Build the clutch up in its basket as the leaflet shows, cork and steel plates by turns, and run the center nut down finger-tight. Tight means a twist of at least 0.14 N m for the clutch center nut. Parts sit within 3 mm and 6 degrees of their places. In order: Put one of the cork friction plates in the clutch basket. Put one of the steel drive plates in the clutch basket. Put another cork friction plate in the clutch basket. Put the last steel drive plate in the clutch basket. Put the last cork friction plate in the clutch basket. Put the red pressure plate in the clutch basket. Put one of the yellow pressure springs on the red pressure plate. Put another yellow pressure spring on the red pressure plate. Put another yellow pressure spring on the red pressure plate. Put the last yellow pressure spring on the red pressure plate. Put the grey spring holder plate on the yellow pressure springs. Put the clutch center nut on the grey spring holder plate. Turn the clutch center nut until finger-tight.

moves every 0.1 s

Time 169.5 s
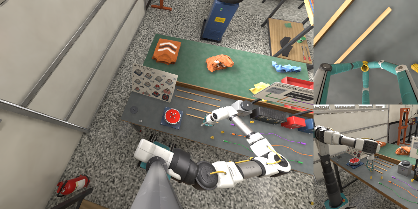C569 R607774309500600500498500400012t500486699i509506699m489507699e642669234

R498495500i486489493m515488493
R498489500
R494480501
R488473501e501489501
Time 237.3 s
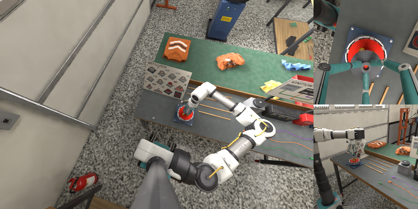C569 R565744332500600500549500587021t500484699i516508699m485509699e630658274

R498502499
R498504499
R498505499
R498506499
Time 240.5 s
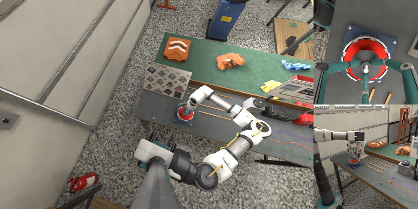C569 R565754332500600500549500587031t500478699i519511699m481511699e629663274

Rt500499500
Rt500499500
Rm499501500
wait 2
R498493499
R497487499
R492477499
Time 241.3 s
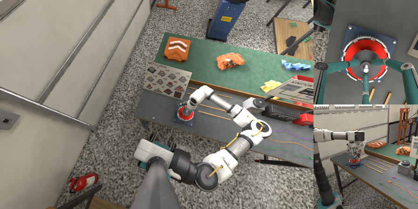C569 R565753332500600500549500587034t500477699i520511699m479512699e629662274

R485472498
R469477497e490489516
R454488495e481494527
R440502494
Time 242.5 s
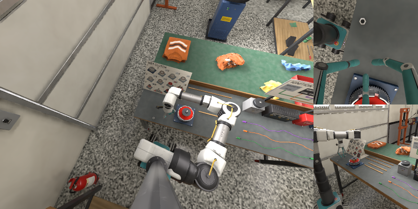C569 R518759327501600500548500588034t500477699i520511699m479512699e600669303

R432522492
R439520493
R447517493
R458513494
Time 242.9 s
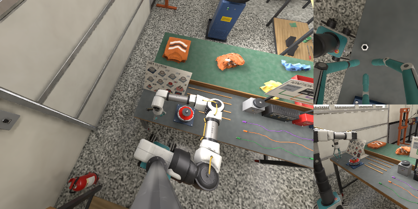C569 R499765325501600500548500588034t500477699i520511699m479512699e584676310

R469510496
R480505497
hold
R495500499
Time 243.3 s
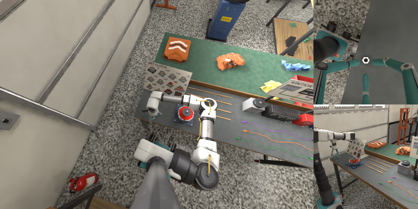C569 R492768324501600500548500588034t500477699i520511699m479512699e578678312

hold
hold
R499504500
R499509499
R499517499
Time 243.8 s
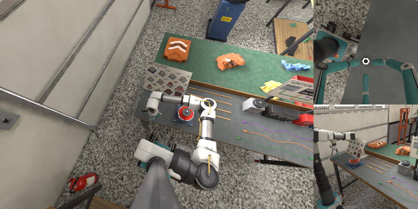C569 R492769324500600500548500588034t500477699i520511699m479512699e578679312

R499523499
R498525499
R498524499
R499519499
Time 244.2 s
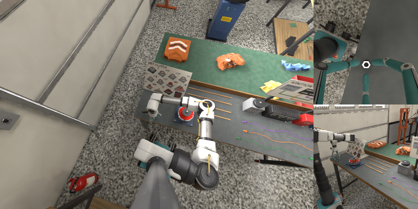C569 R492776324500600500548500588034t500477699i520511699m479512699e577682311

R499513500
R499508499
hold
hold
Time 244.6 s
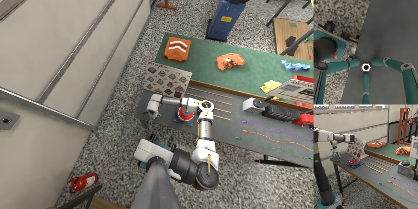C569 R492779324500600500548500588034t500477699i520511699m479512699e576684311

hold
hold
Ri501500500
hold
hold
Ri501501500
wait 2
Rt500504500i497498500m504498500
hold
Rt500504500i496498500
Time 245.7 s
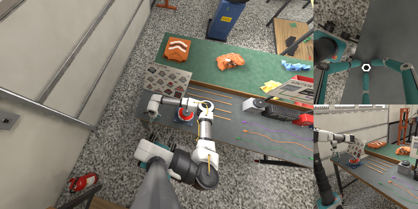C569 R492779324500600500548500588027t500480699i518510699m483510699e576684311

Rt500504500i496498500m503498500
Rt500504500m503498500
Rt500504500i497498500m503498500
Rt500504500i497498500m503498500
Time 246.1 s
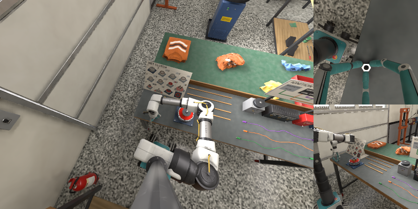C569 R492779324500600500548500588019t500485699i514509699m486508699e576684311

Rt500504500i497498500m503498500
Rt500505500i496498500m504498500
Rt500503499i495497499m504497499
Rt500508496i488493495m511493495
Rt500514494i481489492m518489492
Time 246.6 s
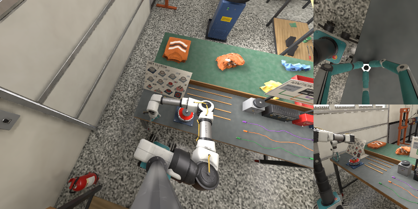C569 R492779324500600500548500588014t500488699i512507699m488507699e576684311

Ri482489492m519490492
hold
hold
R500495500
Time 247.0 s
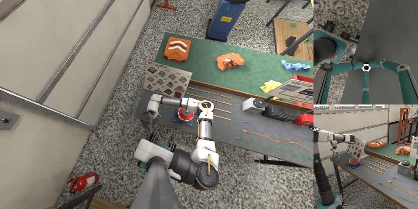C569 R492779324500600500548500588014t500488698i512507699m488507699e576684311

R502490500
R509481501500497501500
R518475501500493501500
R532469503500487500500
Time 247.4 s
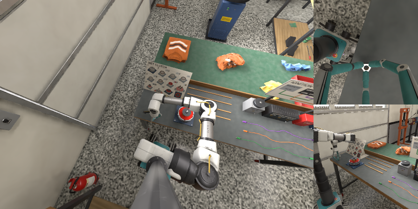C569 R495774324499600500545500590014t500488698i512507699m488507699e580682310

R544465504500482500500
R555464505500479500500
R563465506500478500500
R568466507499477500500
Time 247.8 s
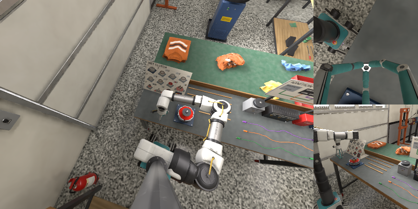C569 R512764326499600501525500597014t500488698i512507699m488507699e594672306

R570467507499477499500
R570468507499477499500
R570468507500477499500
R571468507500477500500
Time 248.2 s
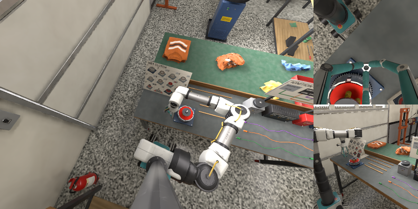C569 R533754328499600500501500600014t500488698i512507699m488507699e611663296

R571469507500476500500
R569471506499476500500
R565475506500477499500t500512496i481490492m518489492
R558482505500480499500
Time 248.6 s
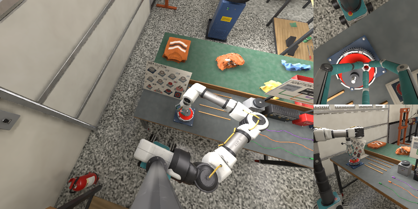C569 R554746331499600500476500597014t500488698i512507699m488507699e624657282

R549490505500484499500
R535499503
R521505502500494499500
R510506501
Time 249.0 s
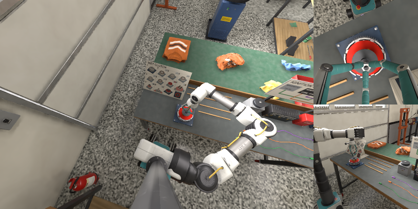C569 R564746332499600500465500594014t500488698i512507699m488507699e629656274

R503504500500499499500
hold
hold
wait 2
R499500500
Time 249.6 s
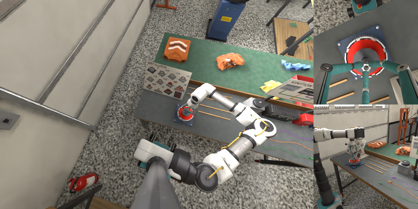C569 R565747332500600500465500594014t500488698i512507699m488507699e630656274

R499502500
R499504500
R499505499
R499506499i482489492m519491492
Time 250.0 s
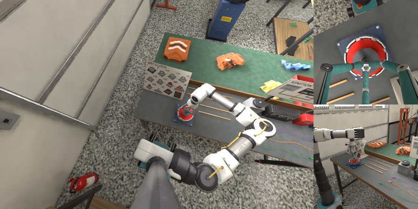C569 R565748332500600500465500594014t500488698i512507699m488507699e629657274

R499506499
R499507499
R498506500
R498505500
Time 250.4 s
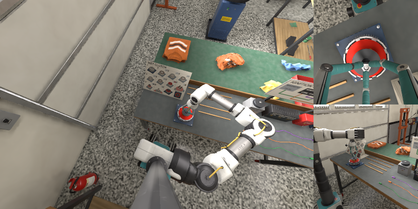C569 R565750332500600500465500594013t500488698i512507699m489507699e629658274

hold
hold
R498499499
hold
Ri481491492m517490493
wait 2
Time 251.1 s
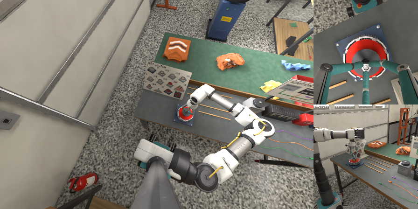C569 R565750332500600500465500594013t500488698i512507699m488507699e629658274

hold
R498499500500522500500i481490492m519489492
R498499500500545500500
R498499500500564500500t500513495i480490491
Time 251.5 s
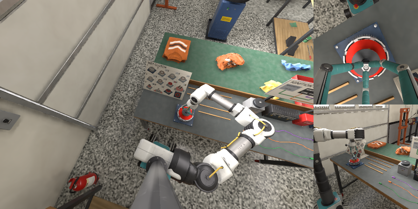C569 R565750332500600500480500598013t500488699i512507699m488507699e629659274

R499499499500573500500
R499499499500576500500e502504496
R499499499500577500500
R499499500500577500500
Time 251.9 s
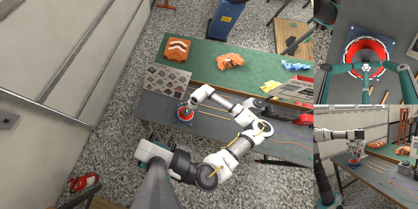C569 R565750332500600500554500584013t500488698i512507699m488507699e630660274

R499499500500577500500
R499499500500577499500e501504498
R499499499500577499500
R499499499500577499500
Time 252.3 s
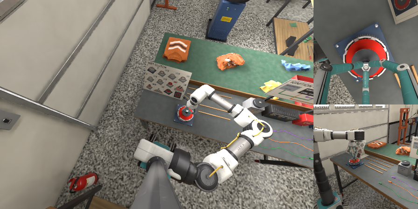C569 R565751332500600500598500520013t500487698i512506699m489507699e630662274

R499499499500578500500e502502497
R499499499500578500500
R499499499500578500500
R499499499500577500500
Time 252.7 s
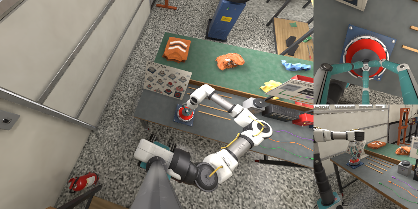C569 R565750332500600500582500443013t500487698i512506698m489506699e630662273

R499499499500577500500
R499499499500577500500
R499499499500577500500
R499499498500578500500e501504497
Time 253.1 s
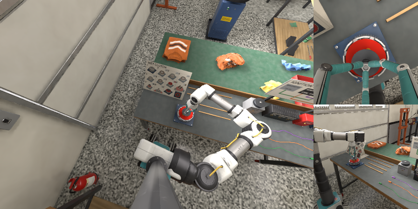C569 R565750332500600500516500401013t500487698i512506698m488506699e630664273

R499499498500578500500
R499499499500578500500
R499499499499577500500i480492492m519489491
R498499499499577500500
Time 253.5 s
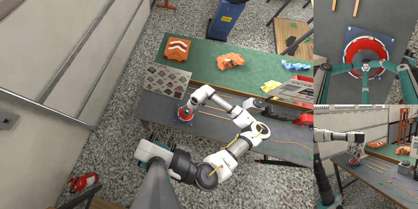C569 R566751332500600500439500421013t500487698i511506698m488506699e630666272

R498499499499577500500e500504499
R498499499500577499500
R498499499500577499500
R498499499500577500500
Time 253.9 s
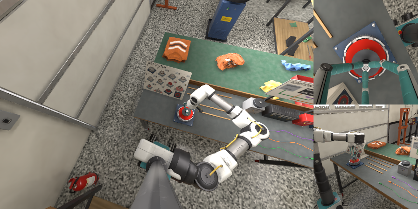C569 R565751332500600500402500479013t500487698i511507698m487506698e630667272

R498499499500574500500t500514496i481490492m521489491
R498499499500555500500
R498499499500533500500
R498499499500515500500
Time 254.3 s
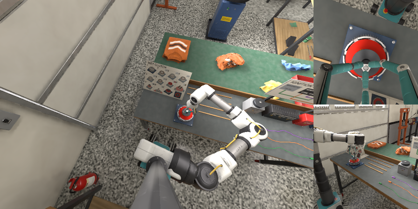C569 R565751332500600500414500550013t500488699i511507698m488506698e629670272

hold
hold
hold
hold
R498499499500499500500t500510497i486492495m516492494
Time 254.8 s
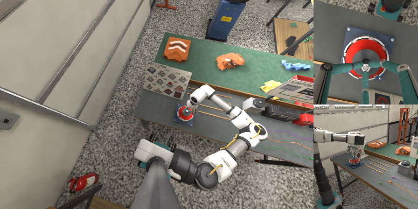C569 R565751332500600500416500555013t500488699i511507698m488506698e629670272

R498499499500497500500t500503499i495497498m505497498
R498499499500489500500t500499500i501500500m499500500
R499499499500479500500t500499500i501501500m499501500
R499499500500462500500t500498500i502501500m499501500
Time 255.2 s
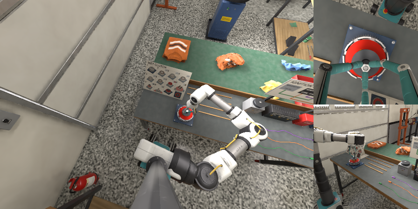C569 R565751332500600500410500544018t500486699i513508699m485507699e629670272

R499499500500447500500t500498500i502501500m499501500e501493500
R499499500500435500500t500496500i503502500m498502500
R498499500500429500500
R498499500500427500500t500499500i501500500
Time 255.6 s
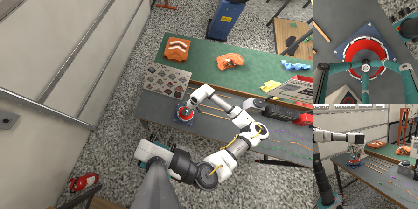C569 R565751332500600500402500480024t500482699i516510699m483509699e630668272

R498499499500426500500t500499500i501500500
R499499499501426500500t500498500i501500500m499501500e502493498
R499499499501426500500i502501500
R499498499501426500500
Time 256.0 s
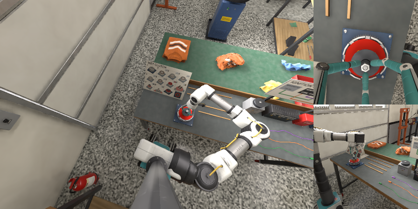C569 R565751332500600500444500417027t500480699i517510699m482510699e630666273

R499499500500426500500i501501501
R499499500500426500500
R498499500500426500500m500501500e501493500
R498499499500425500500
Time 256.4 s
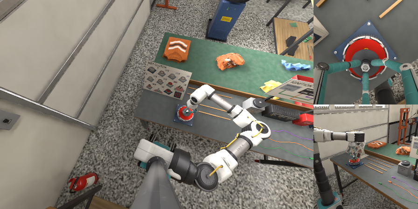C569 R565751332500600500517500402028t500480699i518511700m482510699e630665273

R498499499501425500500
R499499499501425500500
R499499500500426500500
R499499499500426500500
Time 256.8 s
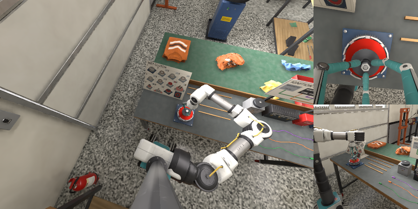C569 R565751332500600500582500442028t500480699i518511700m482511699e630663273

R498499499500426500500e501495499
R498499499500426500500
R499499499500426500500
R499498500500426500500
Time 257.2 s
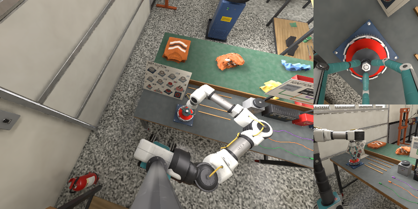C569 R565751332500600500599500516028t500480699i518511700m482511699e630662274

R499499500500426500500
R499499500500425500500e501496499
R499499499500425500500
R498499499500425500500
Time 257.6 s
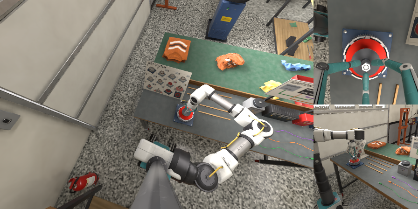C569 R565751332500600500559500581028t500480699i518511700m482511699e629660274

R498499499500429500500
R498499500500447500500
hold
hold
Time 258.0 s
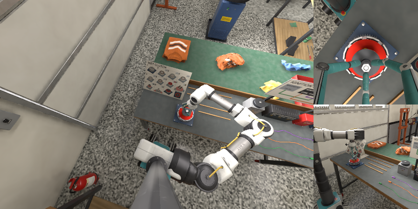C569 R565751332500600500510500600028t500480699i518511700m482511699e629660274

hold
hold
hold
Rt500502501i497498500m501499501
R499498499500501500500t500504501i495497500m503498501
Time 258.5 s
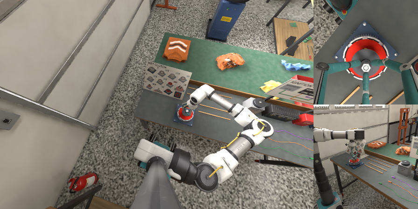C569 R565751332500600500507500600028t500480699i517510700m482510699e629660274

R499498499500503500500t500504500m504498500
R499499499500509500500t500506500i495497500m505497500
R499499499500527500500t500506500i495497500m505497500e501499498
R499499500500547500500t500505500i499499500m505497500
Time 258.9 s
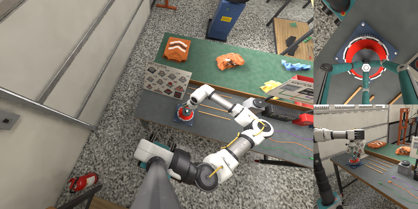C569 R565751332500600500516500599017t500486700i513508700m487508700e629660274

R499499500500563500500t500503499i495497498m504497498
R499500500500571500500t500509496i486493494m511492495
R498500500500574500500t500513494i481491492m514490493
R498499499500575499500t500514494i480491492m516490493e502504497
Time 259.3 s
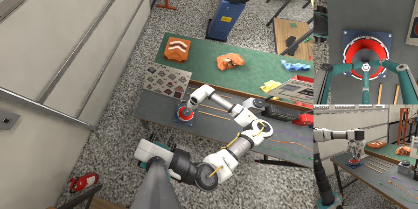C569 R565751332499600500574501567014t500487699i513506700m488507699e630661274

R499499499500576499500t500515494i479490491m518489492
R499499499500576499500t500517494i477489490m520488491
R499499499500576500500e502501497
R499498499500576500500t500516494
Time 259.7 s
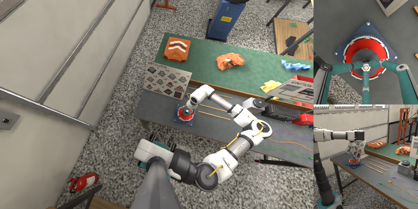C569 R565751332500600500600500494013t500488699i512506699m489507699e630662274

R499498499500576500500
R499498499500576500500
R499499499500577499500
R499499499500577499500
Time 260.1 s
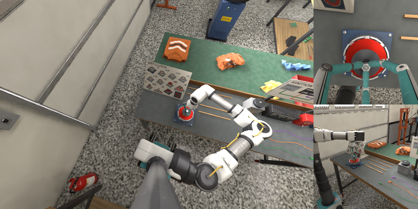C569 R565751332500600500566500425013t500487699i512506699m489507699e630663273

R499499499500576499500
R499498499500576500500
R499498498500576500500e501504497
R499498498500576500500
